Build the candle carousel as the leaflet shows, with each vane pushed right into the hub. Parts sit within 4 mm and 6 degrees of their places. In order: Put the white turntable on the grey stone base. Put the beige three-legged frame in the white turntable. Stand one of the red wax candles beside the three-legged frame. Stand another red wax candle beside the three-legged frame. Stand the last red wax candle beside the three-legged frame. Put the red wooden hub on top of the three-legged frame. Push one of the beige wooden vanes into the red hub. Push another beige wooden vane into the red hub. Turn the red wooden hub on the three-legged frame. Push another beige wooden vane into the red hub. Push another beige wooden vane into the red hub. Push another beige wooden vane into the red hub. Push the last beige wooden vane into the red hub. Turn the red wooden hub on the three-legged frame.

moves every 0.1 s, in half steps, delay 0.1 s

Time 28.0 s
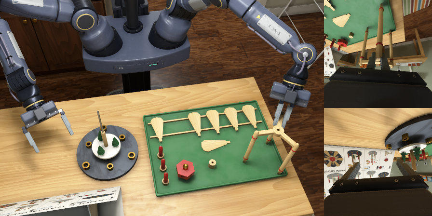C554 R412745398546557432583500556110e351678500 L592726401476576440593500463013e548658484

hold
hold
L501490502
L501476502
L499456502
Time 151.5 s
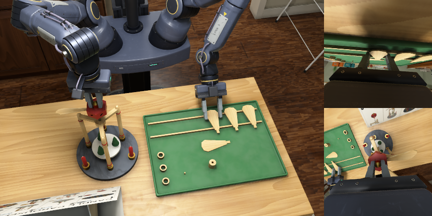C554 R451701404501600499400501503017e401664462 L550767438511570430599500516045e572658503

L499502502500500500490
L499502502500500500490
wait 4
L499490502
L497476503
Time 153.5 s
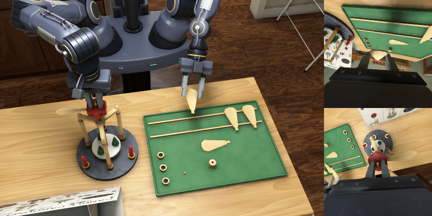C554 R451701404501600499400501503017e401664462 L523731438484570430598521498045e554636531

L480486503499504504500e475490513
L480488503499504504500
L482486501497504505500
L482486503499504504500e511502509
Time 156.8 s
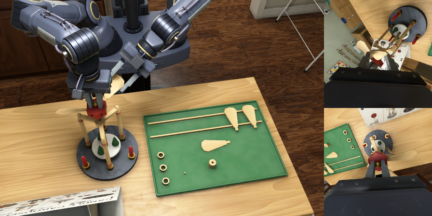C554 R451701404501600499400501503017e401664462 L463704427432557454573557462045e558648503

L501500502
hold
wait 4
L498502501
L496502499
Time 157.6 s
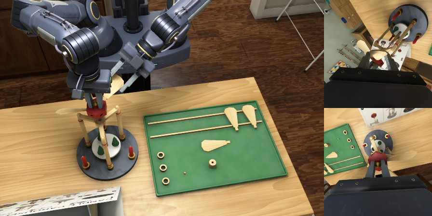C554 R451701404501600499400501503017e401664462 L462704426432557454573557462045e558648503

L495502497
L495502497
L497500497
L496500495
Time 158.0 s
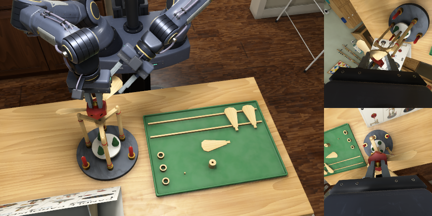C554 R451701404501600499400501503017e401664462 L462704425432557454573557462045e557648502

L496500495
L495500497
L497500497
L496500495
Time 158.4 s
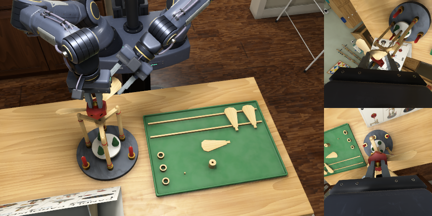C554 R451701404500600499400500503017e401664462 L461704424432557454573557462045e557648501

L496500495
L496500495
L497502497
L501502502
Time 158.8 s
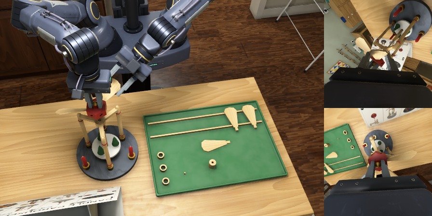C554 R451701404500600499400500503017e401664462 L460704422432557454573557462045e556649500

L501500504
hold
hold
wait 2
L499502502498500501517
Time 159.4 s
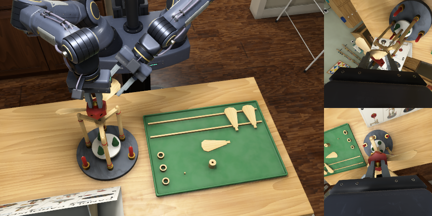C554 R451701404500600499400501503017e401664462 L460704423432557454573557462045e556649500

hold
L499500502500502500500
hold
hold
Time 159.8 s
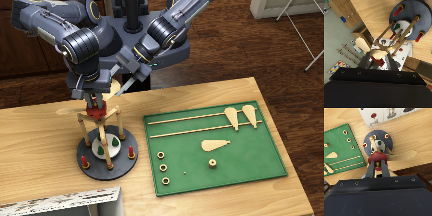C554 R451701404501600499400501503017e401664462 L460704423432557454573557461060e556649500

hold
L501502504
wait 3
L506496507
L514490515
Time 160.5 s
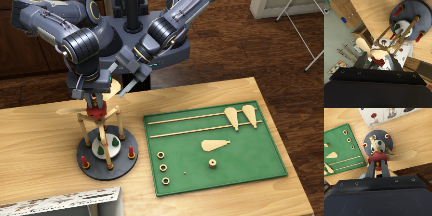C554 R451701404501600499400501503017e401664462 L460704423431557454573557461062e557649500

L527484522
R501500502500500500515 L536480525499498498500
L542488530501492496500
L547498535500488494500
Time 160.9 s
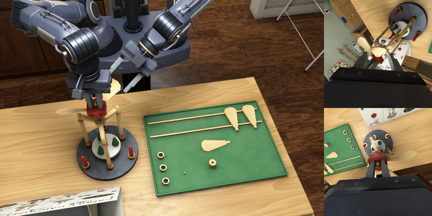C554 R452701404501600499400501503017e401664461 L466700427433557453574556462062e560646509

R499502504 L552514537501484489500
L549526536503480487500
L548530537503478487500
R499500502 L548532539502478485503
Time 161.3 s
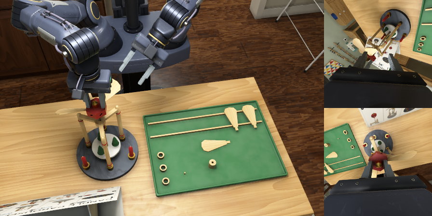C554 R451701404501600499400501503032e401664461 L479704435446563445583549475062e557639524

R501498502 L548532539502478485500
R501494504500502500500 L548532537502476485500
R501496504500512500500 L549532534502476485500
R499498502500524500500 L553534533502478485495
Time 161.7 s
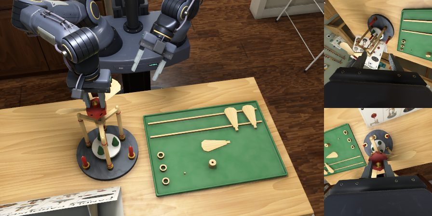C554 R452700404501600499400501505032e402664462 L488710442461568438590541489065e551635536

R499500502500540500500 L557536528501480487500
R501500502500554500500 L559534519501484487500
R501502502500570500500 L561536510499490488505
R501502502499580498500 L565536503499494488500
